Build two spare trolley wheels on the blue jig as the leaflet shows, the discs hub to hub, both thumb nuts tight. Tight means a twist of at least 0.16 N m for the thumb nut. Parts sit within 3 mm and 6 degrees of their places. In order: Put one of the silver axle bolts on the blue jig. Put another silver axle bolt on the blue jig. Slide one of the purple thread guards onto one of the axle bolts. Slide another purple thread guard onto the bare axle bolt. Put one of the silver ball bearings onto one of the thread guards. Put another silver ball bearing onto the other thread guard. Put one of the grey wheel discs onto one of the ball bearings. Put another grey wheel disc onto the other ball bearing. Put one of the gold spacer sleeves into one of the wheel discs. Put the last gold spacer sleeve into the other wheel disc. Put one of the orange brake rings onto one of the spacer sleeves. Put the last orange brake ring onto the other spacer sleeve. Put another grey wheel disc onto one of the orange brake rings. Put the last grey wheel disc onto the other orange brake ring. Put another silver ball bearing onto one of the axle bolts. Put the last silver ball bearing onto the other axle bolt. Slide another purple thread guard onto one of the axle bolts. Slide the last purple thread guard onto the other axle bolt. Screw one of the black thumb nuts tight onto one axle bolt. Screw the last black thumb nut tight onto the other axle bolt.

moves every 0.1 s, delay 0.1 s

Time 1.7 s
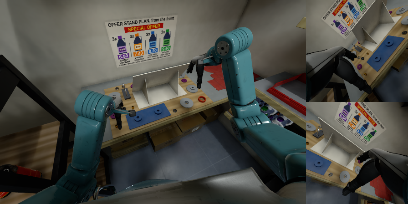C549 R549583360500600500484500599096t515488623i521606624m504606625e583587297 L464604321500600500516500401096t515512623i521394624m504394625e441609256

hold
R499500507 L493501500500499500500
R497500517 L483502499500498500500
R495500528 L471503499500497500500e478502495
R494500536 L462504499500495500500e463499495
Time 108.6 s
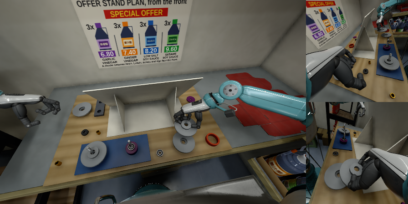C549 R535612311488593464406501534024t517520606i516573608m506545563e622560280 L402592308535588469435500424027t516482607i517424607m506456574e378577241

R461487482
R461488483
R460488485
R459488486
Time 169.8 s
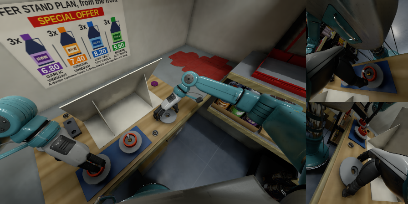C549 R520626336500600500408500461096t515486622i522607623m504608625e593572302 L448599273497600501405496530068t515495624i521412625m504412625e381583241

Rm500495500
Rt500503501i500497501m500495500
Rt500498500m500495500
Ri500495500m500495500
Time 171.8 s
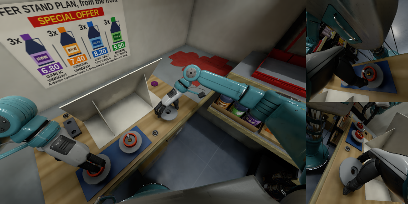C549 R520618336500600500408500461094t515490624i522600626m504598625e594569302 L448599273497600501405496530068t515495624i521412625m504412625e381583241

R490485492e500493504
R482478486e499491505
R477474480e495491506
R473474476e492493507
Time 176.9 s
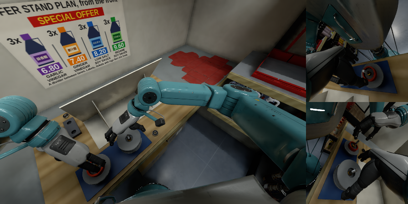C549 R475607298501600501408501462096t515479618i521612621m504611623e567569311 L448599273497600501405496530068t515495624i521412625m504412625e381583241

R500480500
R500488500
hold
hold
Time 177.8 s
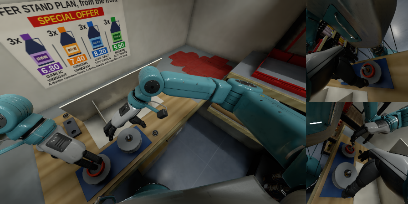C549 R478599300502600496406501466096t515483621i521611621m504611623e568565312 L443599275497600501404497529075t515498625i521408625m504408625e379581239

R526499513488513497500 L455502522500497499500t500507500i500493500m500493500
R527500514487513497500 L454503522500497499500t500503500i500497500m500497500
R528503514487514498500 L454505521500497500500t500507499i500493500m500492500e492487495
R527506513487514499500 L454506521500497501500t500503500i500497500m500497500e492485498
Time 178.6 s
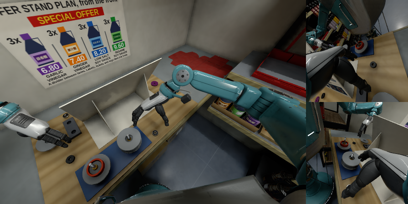C549 R500602309498592460400500504096t516483621i521611621m504611623e591569304 L406603293499600500402499519096t515511623i521395624m504394625e372570234

R508507504495505500500 L456517520500497501500
L459519520500497501500e505500519
L469517516500497501500e503496516
L479513511
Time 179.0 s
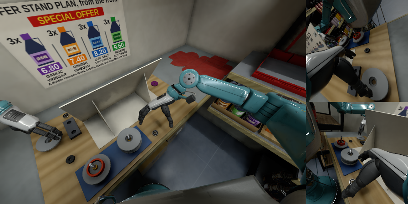C549 R503605310494588453401500513096t515483621i521611621m504611623e595570301 L387609301500600500401500515096t515520619i521387620m504386622e373569240

L490507505
L497503502
hold
L500500500
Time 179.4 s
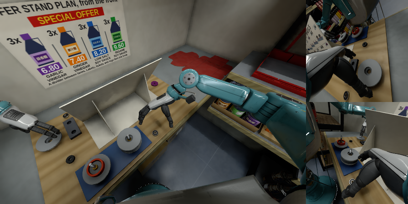C549 R503605310494588453401500513096t515483621i521611621m504611623e595570301 L381613304500600500401500513096t515520619i521387620m504386621e374568244

hold
hold
hold
L500507497500500499500
L500514495
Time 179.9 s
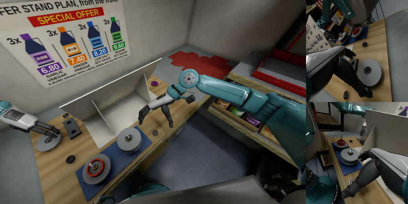C549 R503605310494588453401500513096t515483621i521611621m504611623e595570301 L381613304500600500401500513096t515520619i521387620m504386621e374568244

L499519495
L500520496
L500518498
L500514499
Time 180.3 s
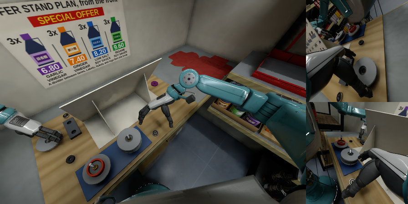C549 R503605310494588453401500513096t515483621i521611621m504611623e595570301 L381621302500600500401500513096t515520619i521387620m504386621e374570242

L500510500
L501508500
hold
hold
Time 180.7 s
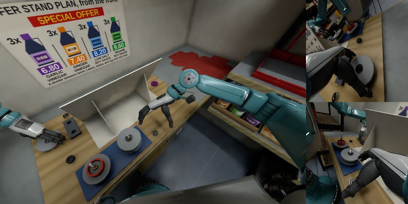C549 R503605310494588453401500513096t515483621i521611621m504611623e595570301 L381625302500600500401500513096t515520619i521387620m504386621e375572242

hold
L499500500t500494503i500506503m500506503
hold
L500500500t500494503i500506503m500506503
Lt500496502i500505502m500505502
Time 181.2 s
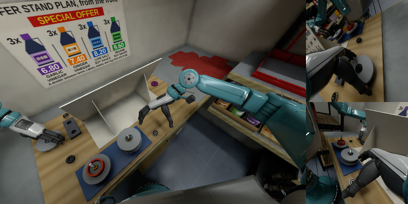C549 R503605310494588453401500513096t515483621i521611621m504611623e595570301 L381625302500600500401500513096t515515621i521392623m504391624e375572242

Lt500497502i500504502m500505501
Lt500496501m500505500
Lt500495502i500502501m500505500
Lt500494501i500504500m500505500
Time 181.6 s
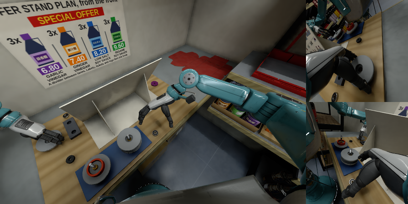C549 R503605310494588453401500513096t515483621i521611621m504611623e595570301 L381625302500600500401500513096t515512623i521396625m504397625e375572242

Lt500493501i500504500m500506500
Lt500498501i500501500m500501500
Lt500493502i500502501m500502500
Lt500488504i500506503m500504501
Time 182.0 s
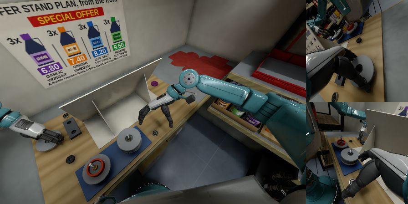C549 R503605310494588453401500513096t515483621i521611621m504611623e595570301 L381625302500600500401500513096t515509624i521398625m504398625e375572242

Lt500485503i499509503m500506501
hold
Lm501507500
Li500509502m501506500
hold
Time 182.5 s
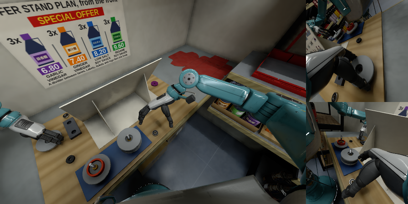C549 R503605310494588453401500513096t515483621i521611621m504611623e595570301 L381625302500600500401500513093t515507624i521399626m504399625e375572242

hold
L500497500
L500493500
L500489500
L500488500
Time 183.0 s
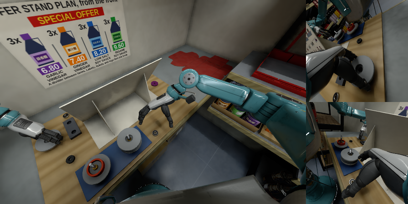C549 R503605310494588453401500513096t515483621i521611621m504611623e595570301 L381623302500600500401500513093t515507624i522399626m504399625e375572242

L500486500
L500487500
L500491500
hold
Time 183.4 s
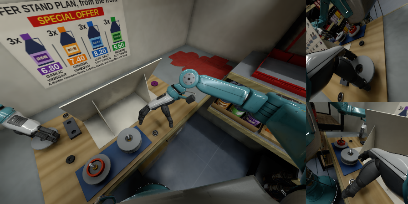C549 R503605310494588453401500513096t515483621i521611621m504611623e595570301 L381618302500600500401500513093t515507624i522399626m504399625e374570242

hold
hold
L508496496
L517492492
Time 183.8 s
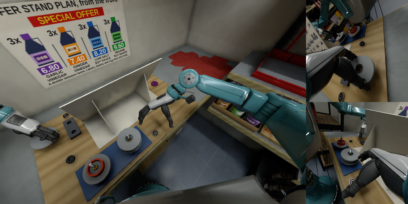C549 R503605310494588453401500513096t515483621i521611621m504611623e595570301 L382618302500600500401500513093t515507624i522399626m504399625e374570242

L527488487
L534484484
L538482482
L539482481e492486481
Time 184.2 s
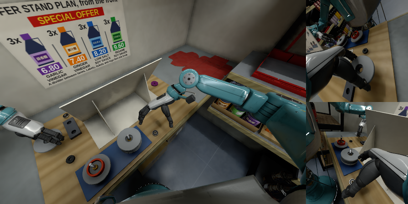C549 R503605310494588453401500513096t515483621i521611621m504611623e595570301 L394612296500600500401500513093t515507624i522399626m504399625e372568235

L538483481500501499500
L538483481499503499500
L539483482499504499500
L539484482499505499500
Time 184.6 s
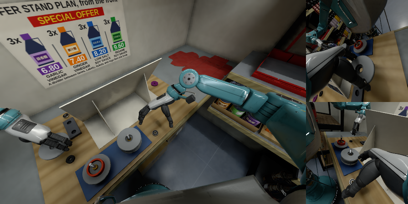C549 R503605310494588453401500513096t515483621i521611621m504611623e595570301 L410605288499600500401499516093t515507624i522399626m504399625e369563229

L539485481499505499500
L539486481499505499500
L540488482499505499500
L541491483499505499500
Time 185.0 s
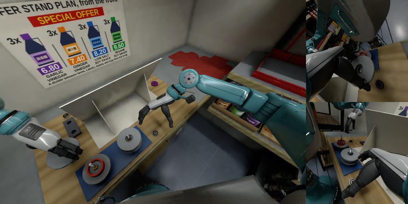C549 R503605310494588453401500513096t515483621i521611621m504611623e595570301 L427599280500600499403500523093t515507624i522399626m504399625e369564230

L542495485499505499500
L541499487499504499500
L533501491
L522501495500501500500
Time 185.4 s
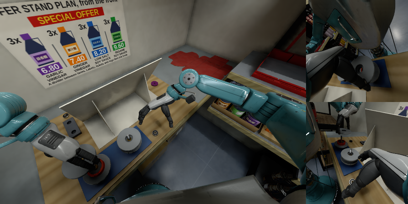C549 R503605310494588453401500513096t515483621i521611621m504611623e595570301 L444597274500600498404501529093t515507624i522399626m504399625e373571238

L511501498
hold
L500500500500500499500
Lt501487503i498508502
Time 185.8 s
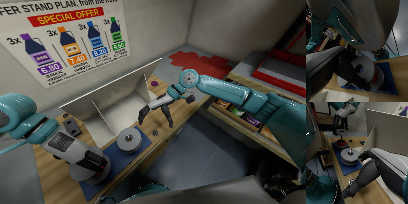C549 R503605310494588453401500513096t515483621i521611621m504611623e595570301 L448597273500600498404500530093t515507624i522399626m504399625e376574242

hold
L500500500
hold
hold
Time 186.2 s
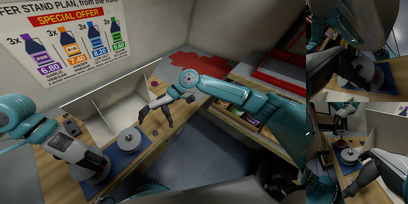C549 R503605310494588453401500513096t515483621i521611621m504611623e595570301 L448598273500600498404501530093t516508624i521400626m504400625e376574241

L500502499499500501500
L500505499
L501507500499500501500
L500507500
L500507500
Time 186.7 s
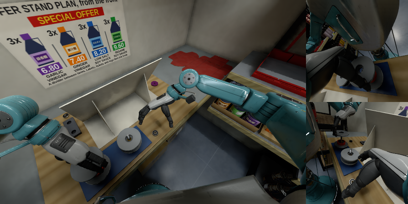C549 R503605310494588453401500513096t515483621i521611621m504611623e595570301 L448599273499600496404500530093t516508624i521400626m504400625e376575241

L500509500
L500514500
L500517500
L500516500
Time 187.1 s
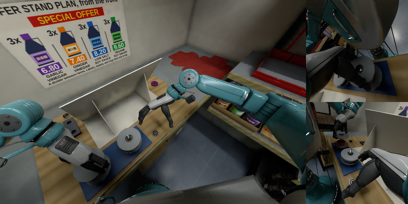C549 R503605310494588453401500513096t515483621i521611621m504611623e595570301 L448604273499600496405500530093t516508624i521400626m504400625e377576240

L500513500
L500511500t499486503i500507502m501506501
L500510500
L500509500
